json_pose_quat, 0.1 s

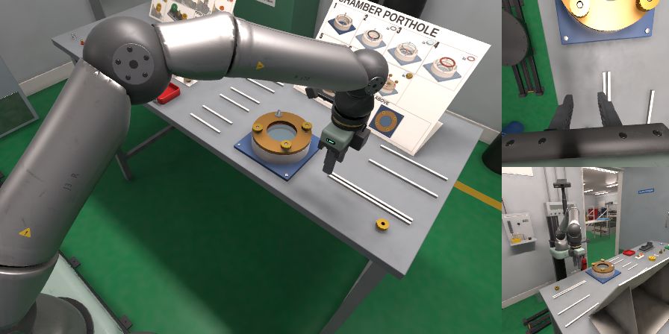R 647 -173 104, 0 0 -100, 100 1 0, 37. Base. Camera 174 -328 621, 50 41 -76, 66 -75 2
{"arm": {"position": [0.647, -0.173, 0.104], "rotation": [0.002, 0.703, 0.711, 0.001], "gripper": 0.037}, "base": [0.000, 0.000, 0.000]}

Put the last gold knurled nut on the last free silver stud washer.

{"arm": {"position": [0.647, -0.208, 0.103], "rotation": [0.001, 0.607, 0.794, 0.001]}}
